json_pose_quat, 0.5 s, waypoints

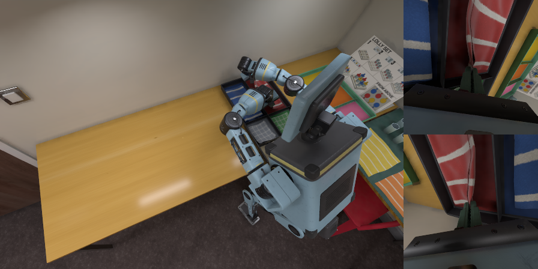R 680 -246 870, -10 -54 -84, 16 82 -55, 3. L 456 -203 869, -10 -54 -84, -16 -82 55, 3. Base. Camera 87 648 1943, 36 -29 -89, -57 -82 4
{"right": {"position": [0.680, -0.246, 0.870], "rotation": [0.028, -0.090, -0.954, 0.283], "gripper": 0.003}, "left": {"position": [0.456, -0.203, 0.869], "rotation": [0.284, 0.954, -0.091, -0.026], "gripper": 0.003}, "base": [0.000, 0.000, 0.000]}

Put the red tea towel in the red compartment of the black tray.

{"right": {"position": [0.682, -0.238, 0.850], "rotation": [0.026, -0.089, -0.952, 0.293], "gripper": 0.002}, "left": {"position": [0.458, -0.193, 0.851], "rotation": [0.291, 0.952, -0.088, -0.026], "gripper": 0.000}}
